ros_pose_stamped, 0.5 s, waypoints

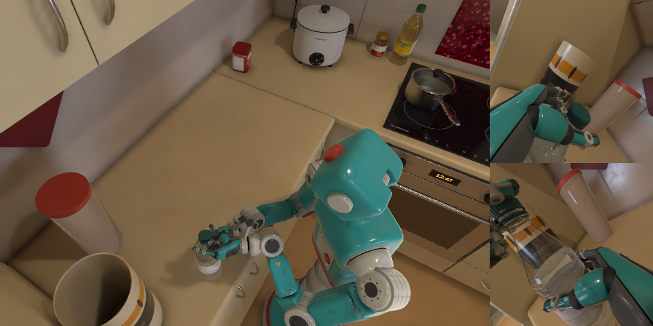R 381 -77 114, 54 84 4, 84 -54 -2, 58, tips 9 -5 82, 13 63 83, 2 63 84, -9 64 82, -19 69 67. L 384 -74 211, 70 -71 0, -71 -70 0, 40, tips 10 3 82, 10 -65 83, 4 -28 49, -6 -27 44, -14 -25 39. Camera 369 265 933, -15 -59 -79, -97 25 0
right_pose: {position: {x: 0.3812, y: -0.0772, z: 0.1141}, orientation: {x: -0.612, y: -0.325, z: -0.630, w: 0.351}}
right_gripper: {position: 0.0579}
right_thumb: {thumb_x: 0.0088, thumb_y: -0.0048, thumb_z: 0.0818}
right_index: {index_x: 0.0132, index_y: 0.0630, index_z: 0.0833}
right_middle: {middle_x: 0.0022, middle_y: 0.0632, middle_z: 0.0839}
right_ring: {ring_x: -0.0088, ring_y: 0.0635, ring_z: 0.0815}
right_little: {little_x: -0.0185, little_y: 0.0690, little_z: 0.0669}
left_pose: {position: {x: 0.3836, y: -0.0737, z: 0.2114}, orientation: {x: 0.654, y: -0.273, z: 0.650, w: 0.275}}
left_gripper: {position: 0.0399}
left_thumb: {thumb_x: 0.0102, thumb_y: 0.0032, thumb_z: 0.0820}
left_index: {index_x: 0.0100, index_y: -0.0649, index_z: 0.0826}
left_middle: {middle_x: 0.0039, middle_y: -0.0283, middle_z: 0.0492}
left_ring: {ring_x: -0.0062, ring_y: -0.0268, ring_z: 0.0436}
left_little: {little_x: -0.0144, little_y: -0.0253, little_z: 0.0394}

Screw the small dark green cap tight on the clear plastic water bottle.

right_pose: {position: {x: 0.3825, y: -0.0767, z: 0.1137}, orientation: {x: -0.620, y: -0.308, z: -0.639, w: 0.335}}
right_gripper: {position: 0.0434}
right_thumb: {thumb_x: 0.0126, thumb_y: 0.0479, thumb_z: 0.0698}
right_index: {index_x: 0.0127, index_y: 0.0404, index_z: 0.0830}
right_middle: {middle_x: 0.0028, middle_y: 0.0422, middle_z: 0.0807}
right_ring: {ring_x: -0.0082, ring_y: 0.0552, ring_z: 0.0813}
right_little: {little_x: -0.0186, little_y: 0.0693, little_z: 0.0667}
left_pose: {position: {x: 0.3839, y: -0.0747, z: 0.2121}, orientation: {x: 0.660, y: -0.255, z: 0.659, w: 0.253}}
left_gripper: {position: 0.0401}
left_thumb: {thumb_x: 0.0099, thumb_y: 0.0038, thumb_z: 0.0823}
left_index: {index_x: 0.0099, index_y: -0.0650, index_z: 0.0825}
left_middle: {middle_x: 0.0049, middle_y: -0.0293, middle_z: 0.0492}
left_ring: {ring_x: -0.0062, ring_y: -0.0269, ring_z: 0.0437}
left_little: {little_x: -0.0143, little_y: -0.0252, little_z: 0.0389}
